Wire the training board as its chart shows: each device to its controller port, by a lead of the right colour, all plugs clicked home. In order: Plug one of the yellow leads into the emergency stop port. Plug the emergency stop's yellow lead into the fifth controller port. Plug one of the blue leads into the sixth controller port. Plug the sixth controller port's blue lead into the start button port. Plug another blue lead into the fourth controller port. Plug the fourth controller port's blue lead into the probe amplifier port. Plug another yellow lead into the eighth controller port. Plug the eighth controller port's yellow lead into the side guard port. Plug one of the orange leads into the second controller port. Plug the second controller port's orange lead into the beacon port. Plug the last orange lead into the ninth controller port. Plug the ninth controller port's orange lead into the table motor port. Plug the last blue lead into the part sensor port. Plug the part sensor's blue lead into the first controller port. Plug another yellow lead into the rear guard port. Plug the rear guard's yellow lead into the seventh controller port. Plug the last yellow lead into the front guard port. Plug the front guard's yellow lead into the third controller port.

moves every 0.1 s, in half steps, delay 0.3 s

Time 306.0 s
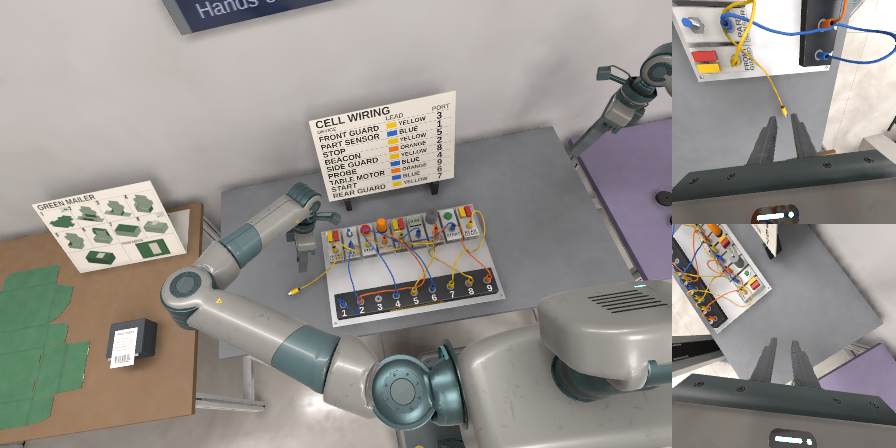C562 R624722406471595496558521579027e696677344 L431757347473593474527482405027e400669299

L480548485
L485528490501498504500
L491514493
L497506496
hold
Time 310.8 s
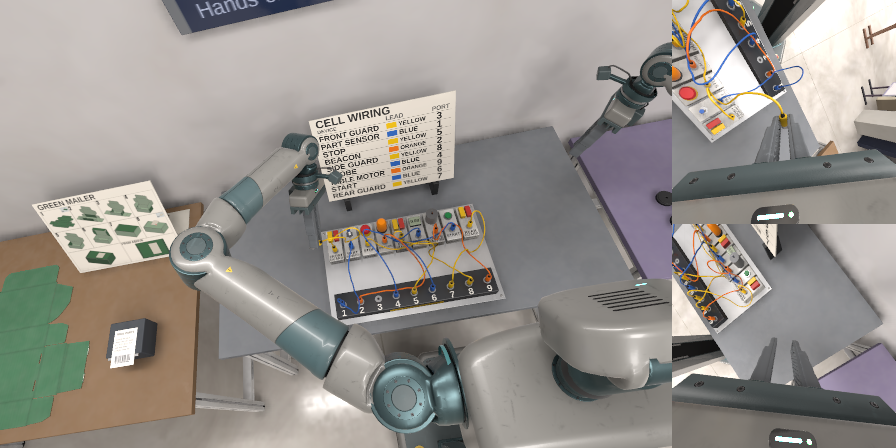C562 R624722406471595496558521579027e696677344 L449726351499585447477448418014e409655313

L517480506e516478516
L510488501499502494500
hold
hold
hold
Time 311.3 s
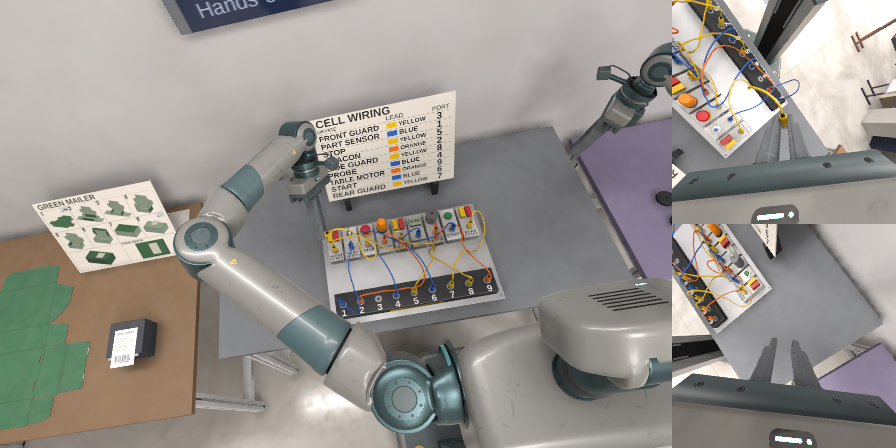C562 R624722406471595496558521579027e696677344 L454721354508582443464449422014e412651316

hold
hold
hold
hold
hold
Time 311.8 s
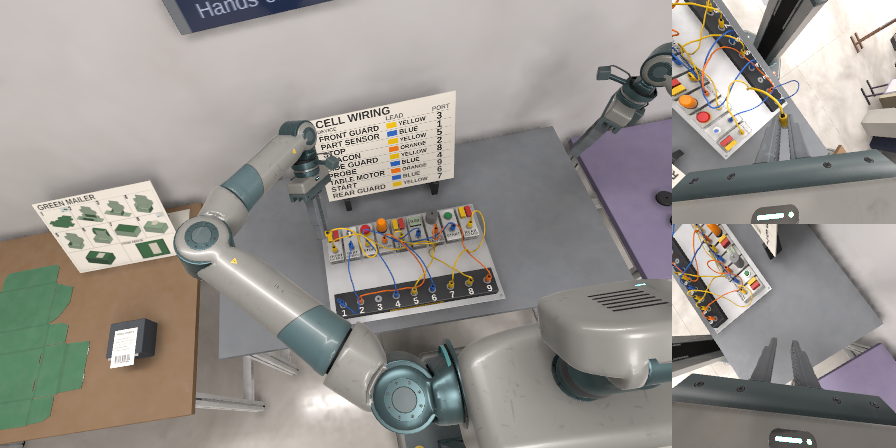C562 R624722406471595496558521579027e696677344 L454720354508582443464449422014e412651317

hold
hold
hold
L505504495499504494500
L513510490498506488500
L529522479495510475500
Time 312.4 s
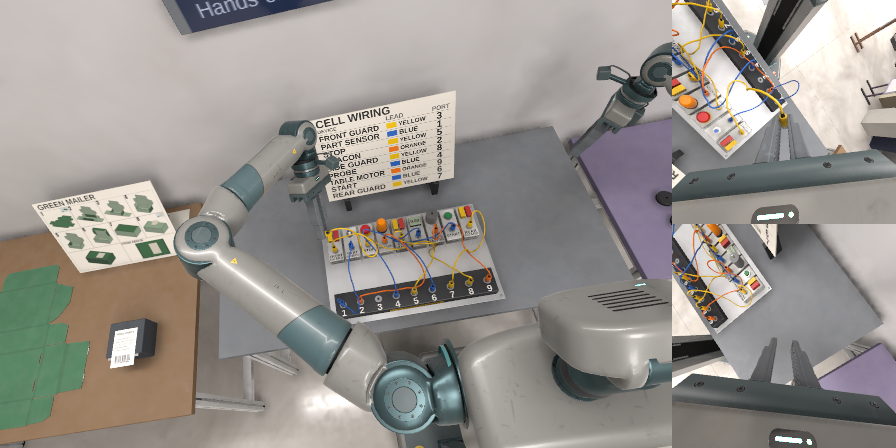C562 R624722406471595496558521579027e696677344 L455720354508582443464449422014e412651317

L546534469495514463500
L562546459494518449500
L572554453496520439500
L579556447496520435500e489568495
L581558448498518433500
